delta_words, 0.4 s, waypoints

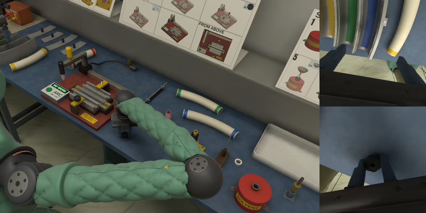R -77 975 849, 0 100 0, 99 0 16, 31. L -787 825 1376, 0 100 0, 80 0 -61, 110. Camera 992, 6 68 73, 100 -8 0

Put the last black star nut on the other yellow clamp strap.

R left 1 up 12 away 2 ccw 1 close 30 L right 0 tipaway 0
